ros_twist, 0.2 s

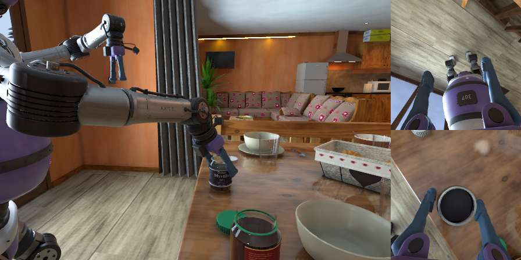R 572 -506 68, 52 0 -85, 0 -100 0, 80. L 445 -11 342, 0 0 -100, 0 -100 0, 100. Camera 119 -955 317, 60 77 -21, 79 -62 0

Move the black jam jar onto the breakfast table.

right_twist: {linear: {x: 0.000, y: 0.000, z: 0.000}, angular: {x: 0.00, y: 0.00, z: 0.00}}
right_gripper: {position: 0.100}
left_twist: {linear: {x: 0.000, y: 0.000, z: 0.000}, angular: {x: 0.00, y: 0.00, z: 0.00}}
left_gripper: {position: 0.100}
